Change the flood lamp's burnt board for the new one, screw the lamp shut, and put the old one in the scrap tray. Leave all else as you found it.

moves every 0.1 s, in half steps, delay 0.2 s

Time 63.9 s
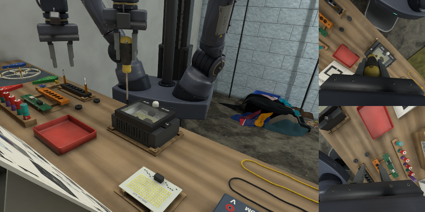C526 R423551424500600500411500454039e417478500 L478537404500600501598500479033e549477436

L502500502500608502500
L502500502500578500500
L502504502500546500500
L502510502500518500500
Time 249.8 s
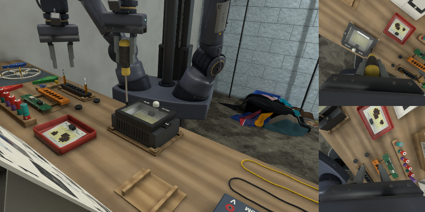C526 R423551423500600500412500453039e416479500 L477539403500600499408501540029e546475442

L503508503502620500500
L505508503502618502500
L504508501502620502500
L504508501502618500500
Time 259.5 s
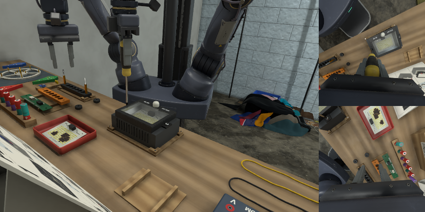C526 R423551423500600500412500453039e416479500 L478540403500600500539500408029e553487421

L502492500500494500500
L504490501500454500500
L504490501498412500500
L505494503498390500500
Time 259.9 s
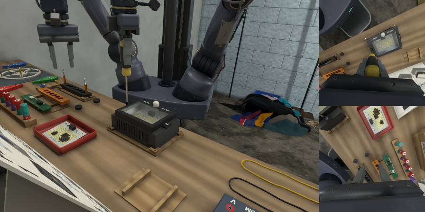C526 R423551423500600500412500453039e416479500 L478539402500600501550500414029e553486422

L503498503500386500500
L505498503500386500500
L505498503500384500500
L503498503500384500500
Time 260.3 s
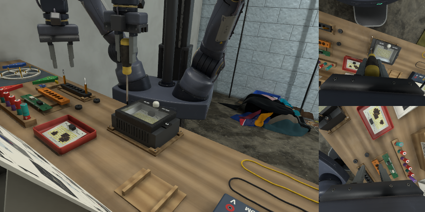C526 R423551423500600500412500453039e416479500 L478538403500600500598500478029e552482427

L503500503500384500500
L503498503500386500500
L503498505500386500500
L501498506500388500500
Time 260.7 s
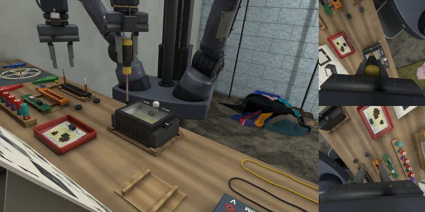C526 R423551423500600500412500453039e416479500 L478538403500600500581500559029e551479432

L501498504500386500500
L501498504500384500500
L499498504500384500500
L498500502500386500500
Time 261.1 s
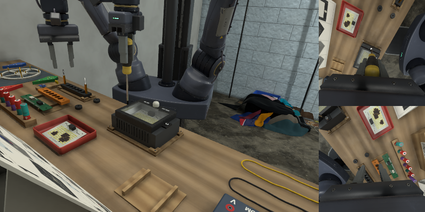C526 R423551423500600500412500453039e416479500 L478538404500600500509500600029e549477436

L498500502500386500500
L500498502500386500500
L500498502500388500500
L500498500500386500500
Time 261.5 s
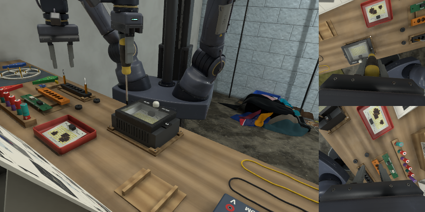C526 R423551423500600500412500453039e416479500 L477538404500600500432500573029e547475440

L498498500500386500500
L498498500500386500500
L500498500498388500500
L502498500498386500500
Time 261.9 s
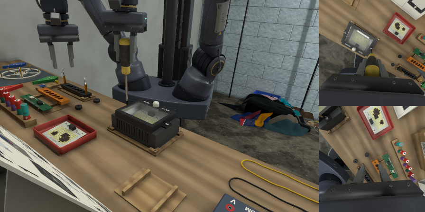C526 R423551423500600500412500453039e416479500 L477538403500600500400500498029e544474444

L502498498500386500500
L502498498500384502500
L502500498500386500500
L504498499500386500500e490498510
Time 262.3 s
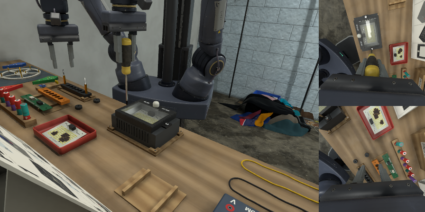C526 R423551423500600500412500453039e416479500 L477538403500600500435500424029e542473447

L504498499500386500500
L504498499498386500500
L504500501498390500500
L504500501500420500500
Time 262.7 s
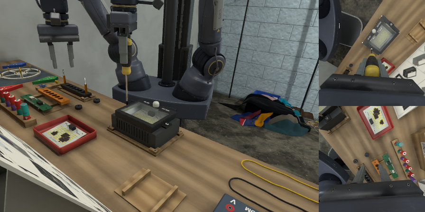C526 R423551423500600500412500453039e416479500 L478538402500600500513500401029e539472450

L504502501500456500500
L502508502500480500500
L500512502500502500500
L500510502500548498500
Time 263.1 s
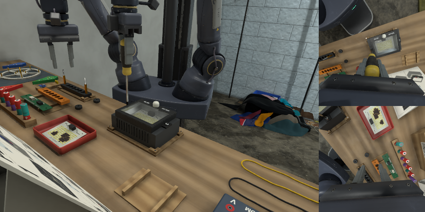C526 R423551423500600500412500453039e416479500 L478539403500600500552500414029e538472452

L500512502500592498500
L500510502500614500500
L502510502500618500500
L500510502500618500500
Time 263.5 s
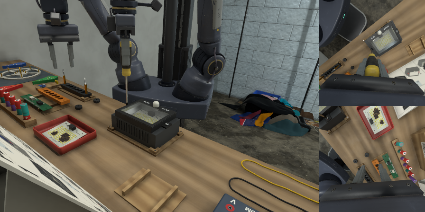C526 R423551423500600500412500453039e416479499 L477540403501600500499500400029e539473450

L500510502500618500500
L501510504500622500500
L503510503500620502500
L503510503502622502500
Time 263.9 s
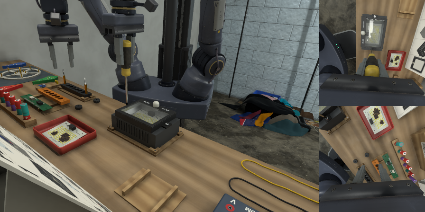C526 R423551423500600500412500453039e416479499 L477540403501600499424500435029e542473446

L503510503502620500500
L503510505500620500500
L503510505500622502500
L505510503502622500500
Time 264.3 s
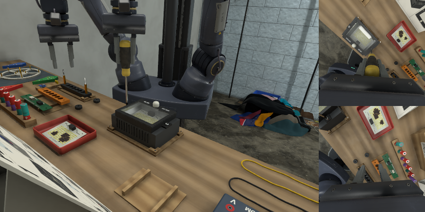C526 R423551423500600500412500453039e416479499 L477540403500600499401501516029e545474443

L504510501502620500500
L504510501502620500500
L505510503502620500500
L504510501502618500500
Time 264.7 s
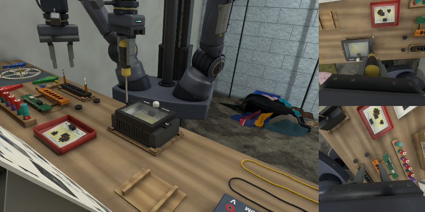C526 R423551423500600500412500453039e416479500 L477540404500600499450501586029e548476439

L504510501502620498500
L504510501502622498500
L504510501502620498500
L504510499502620498500e510518469
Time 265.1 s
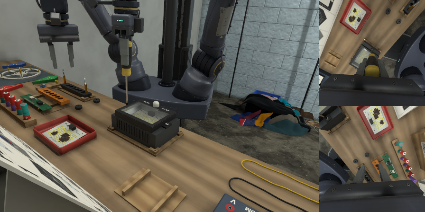C526 R423551423500600500412500453039e416479500 L478540404500600499533501594029e550478435

L504510499502618498500
L504510499502622498500
L504510499502620498500
L504510499502620498500
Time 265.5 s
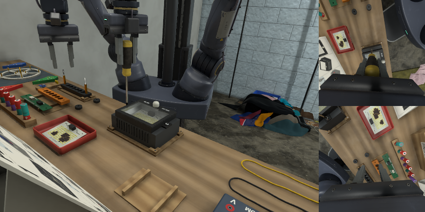C526 R423551423500600500412500453039e416479500 L478540403499600499593501536029e552481430

L502510498502618498500
L502510500502620498500
L502510500500616498500
L502510500500600500500
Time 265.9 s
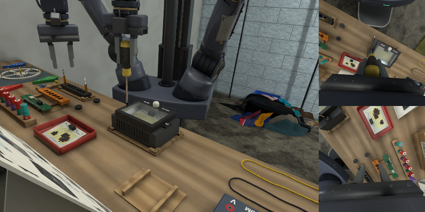C526 R423551423500600500412500453039e416479500 L478540403500600500588500452029e553484425

L502510500500580500500
L502510500500558498500
L500510500500540498500
L502510500500520500500
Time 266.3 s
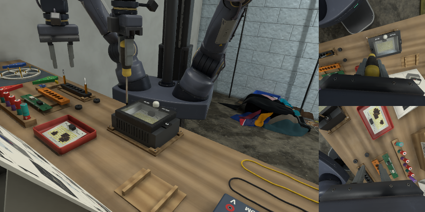C526 R423551423500600500412500453039e416479500 L478540403500600500546500411029e553487422

L504510499500508500500
hold
hold
L502500500
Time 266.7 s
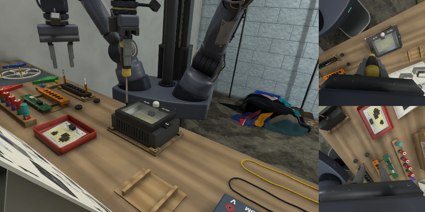C526 R423551423500600500412500453039e416479500 L478540403500600500538500407029e553487421

L502492500500492500500
L502490502500454500500
L503490503498412500500
L503494503498392500500
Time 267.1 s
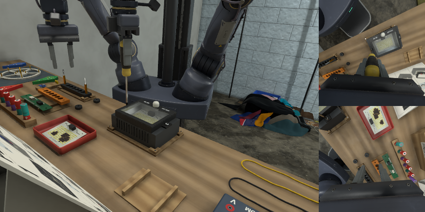C526 R423551423500600500412500453039e416479500 L478539402500600501551500414029e553487422

L504498501500388500500
L504500501500384500500
L503500503500384500500
L503498505500386500500
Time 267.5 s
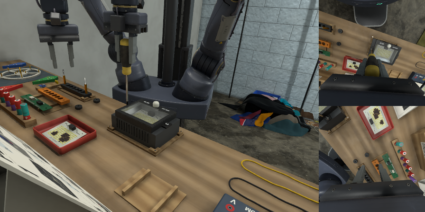C526 R423551423500600500412500453039e416479500 L478539403500600500598500478029e552483427

L503498505500388500500
L503498503500384500500
L503498503500384500500e495492513
L503498503500386500500
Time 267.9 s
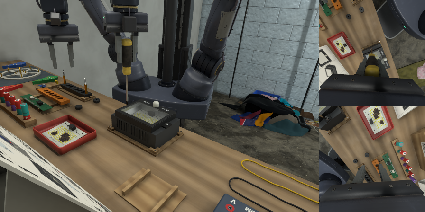C526 R423551423500600500412500453039e416479500 L478539404500600500581500558029e551479432

L501500504500388500500
L501498504500384500500
L501498504500384500500
L499498504500386500500
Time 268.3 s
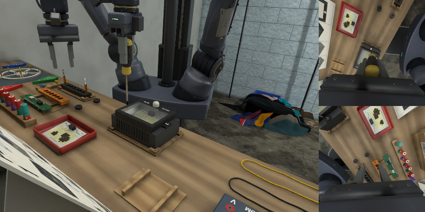C526 R423551423500600500412500453039e416479500 L477539404500600500511500599029e549478435

L498500502500386500500
L498498502500386500500
L500498502500384500500
L500498500500386500500
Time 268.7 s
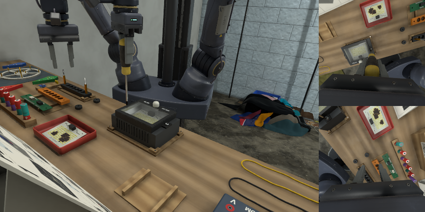C526 R423551423500600500412500453039e416479500 L477539404500600500432500574029e547476439

L500498500500384500500
L500498500500386500500
L500498500500386500500
L500498498498388500500
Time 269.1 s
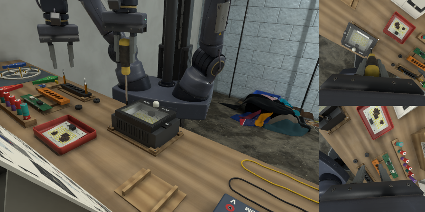C526 R423551423500600500412500453039e416479500 L477539403500600500400500498029e545474443

L500498498498386500500
L502498500500384500500
L504500499500384502500
L504500499498386500500
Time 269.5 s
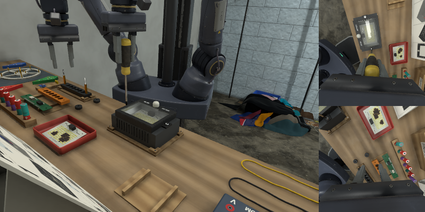C526 R423551423500600500412500453039e416479500 L477538403500600500435500424029e542473447

L504498499500386500500
L502498502500386500500
L504498499500390500500
L504500501500422500500
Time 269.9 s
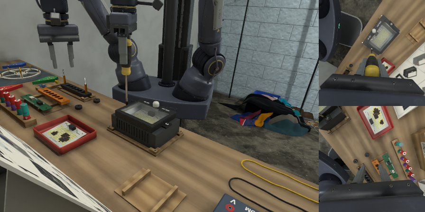C526 R423551423500600500412500453039e416479500 L477539403500600500514500401029e539473450

L504502501500456500500
L504508501498482500500
L500512502500502500500
L500510502500548500500
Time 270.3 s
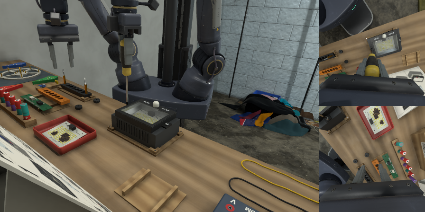C526 R423551423500600500412500453039e416479500 L478540403500600500551500414029e538472452

L500510502500592498500
L500510502500614500500
L500510502500620500500
L500510502500620500500
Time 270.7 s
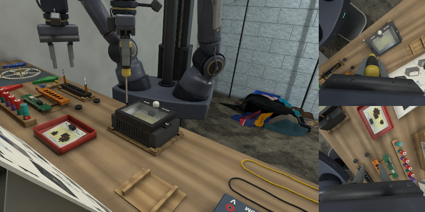C526 R423551423500600500412500453039e416479500 L477540403500600500500500400029e539473450

L500510502500620500500
L501510504502620502500
L503510503500618502500
L503510503500622502500
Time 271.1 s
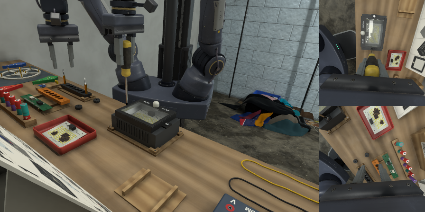C526 R423551423500600500412500453039e416479499 L477540403501600500424500435029e542474446

L501510504502620502500
L501510504502620500500
L503510505500620502500
L505510505502620502500
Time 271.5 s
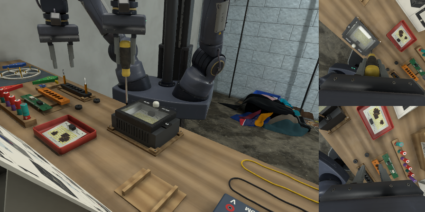C526 R423551423500600500412500453039e416479499 L477540403501600499401501517029e545475442

L505510503502622502500
L503510503502620500500e512512471
L503510503502620500500
L504510501504620499500
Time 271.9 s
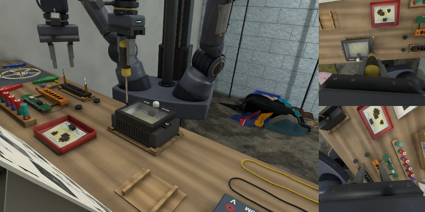C526 R423551423500600500412500453039e416479500 L477540404500600499449501586029e548476439

L504510501504620499500
L504510501502618500500
L504510501502622500500
L504510499502620500500
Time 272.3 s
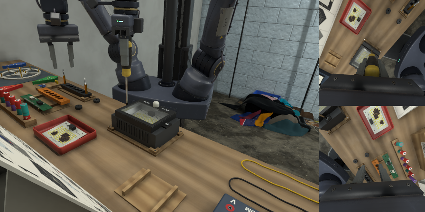C526 R423551423500600500412500453039e416479500 L478540404500600499532501595029e550478434

L502510500502620498500
L502510500502620498500
L502510500502620498500
L502510500502622500500
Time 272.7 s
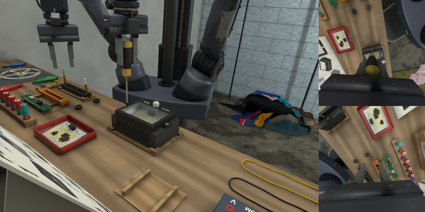C526 R423551423500600500412500453039e416479500 L478540403500600499593501537029e552481430

L502510500502622500500
L502510500502618498500
L500510500500614498500
L500510500500602500500
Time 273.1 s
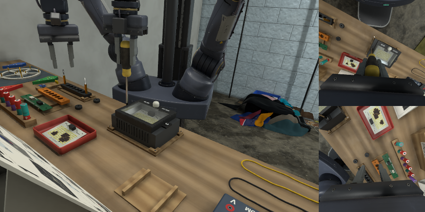C526 R423551423500600500412500453039e416479500 L478540403500600500588500453029e553484425

L502510500500582500500
L502510500500558500500e504518479
L502510502500538500500
L502510500500522500500
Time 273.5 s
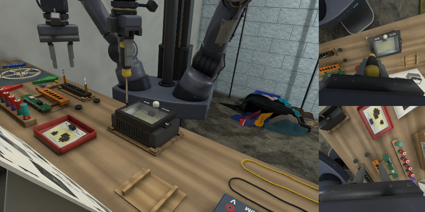C526 R423551423500600500412500453039e416479500 L478540403500600500546500411029e553487421

hold
hold
hold
L502500502
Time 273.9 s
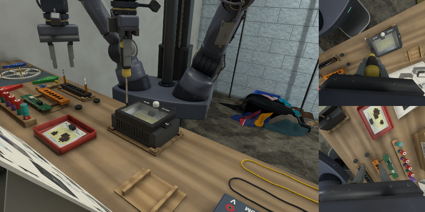C526 R423551423500600500412500453039e416479500 L478540403500600500538500408029e553488420

L502492502500492500500
L502490502500454500500
L504490501500412500500
L505494503500392500500
L505498503500388500500
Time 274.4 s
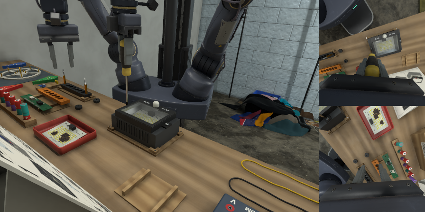C526 R423551423500600500412500453039e416479500 L478539403500600500566500425029e553486423

L504498501500386500500
L503498503498384500500
L503498503498384500500
L503500503500384500500
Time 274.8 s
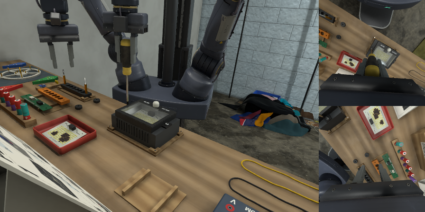C526 R423551423500600500412500453039e416479500 L478539403500600500600500499029e552482428

L503500503500386500500
L503498503500388500500
L501498504500388500500
L501500504500384500500
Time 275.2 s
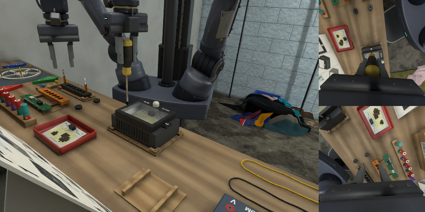C526 R423551423500600500412500453039e416479500 L478539404500600500567500574029e551479433

L499498504500384500500
L501498504500386500500
L501498504500386500500
L500498502500386500500
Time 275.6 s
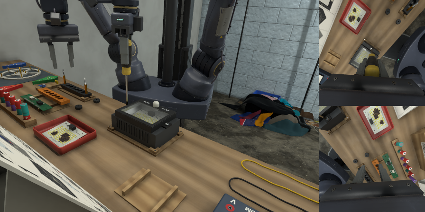C526 R423551423500600500412500453039e416479500 L477539404500600500489500599029e549477437

L498498502500386500500
L498498500500386500500
L498498500500386500500
L500498500500388500500
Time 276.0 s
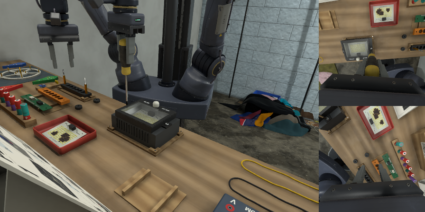C526 R423551423500600500412500453039e416479500 L477539404500600500418500558029e546475440

L500498500498384500500
L500498500498386500500
L502500500500386500500
L502500498500386502500
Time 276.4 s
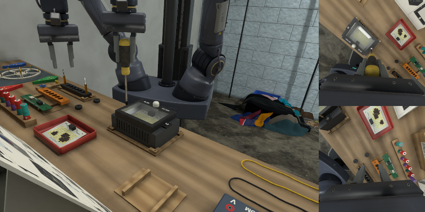C526 R423551423500600500412500453039e416479500 L477539403500600500403500478029e544474444

L502498500498386500500e492498510
L502498500498386500500
L502498500500386500500
L502498500500384500500
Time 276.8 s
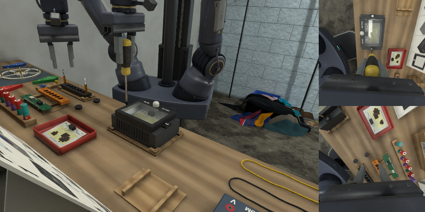C526 R423551423500600500412500453039e416479500 L477539403500600500451500413029e542473447

L504498499500384500500
L504498501500392500500
L504502501500420500500
L504504499498454500500
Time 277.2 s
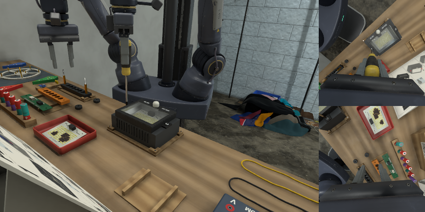C526 R423551423500600500412500453039e416479500 L477539403500600500532500405029e539473450

L502508502498480500500
L502510502500494500500
L502510502
hold
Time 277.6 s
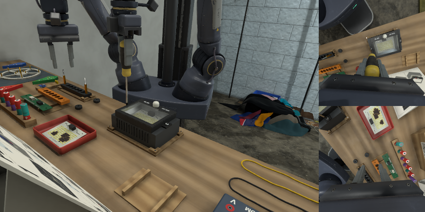C526 R423551423500600500412500453039e416479500 L478540403500600500551500414029e538472452

hold
hold
L502512502500550500500
L500512502500598500500
L500510502500618500500
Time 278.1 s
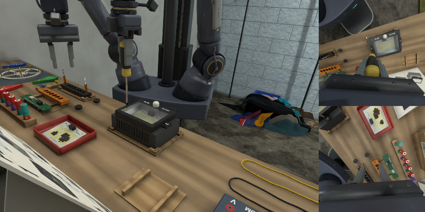C526 R423551423500600500412500453039e416479499 L477540403500600500541500409029e538473451

L500510502500618500500
L501510504500620500500
L501510504500620500500
L503510503500618500500
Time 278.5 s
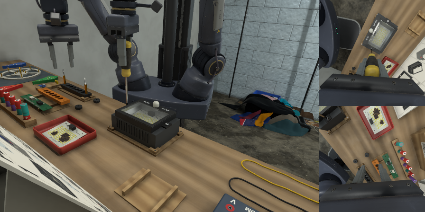C526 R423551423500600500412500453039e416479499 L477540403501600499457500410029e541473447

L503510503502620502500
L503510503502622502500
L503510503500622500500
L503510503500620500500
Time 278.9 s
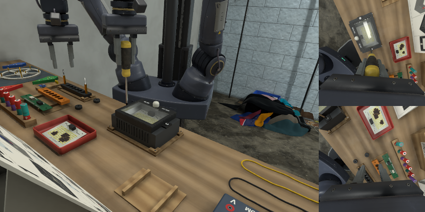C526 R423551423500600500412500453039e416479499 L477540403500600500403500474029e544474444

L503510503502622500500
L503510503502620502500
L503510503502622502500
L503510503502622500500
